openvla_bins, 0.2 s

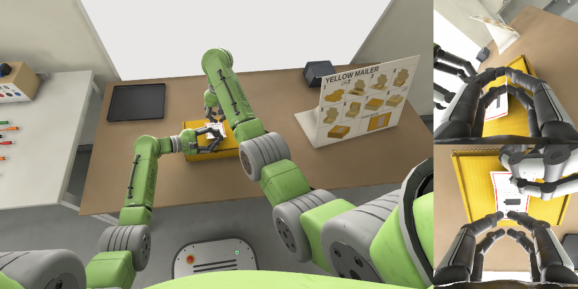R 4 -110 827, 1 50 87, -99 13 -7, 4, tips 19 -10 146, 18 10 147, -18 9 146, -18 -9 146. L 3 -26 794, 90 -15 41, 7 97 22, 0, tips 18 4 145, 18 -5 145, -18 -2 144, -18 7 144. Base. Camera 1535, 0 -50 -87

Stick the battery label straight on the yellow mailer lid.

128 128 128 128 128 128 9 128 128 128 128 128 128 128 128 128 128 128 128 128 128 129 120 129 127 1 128 128 128 128 128 128 128 128 128 128 128 128 128 128 128
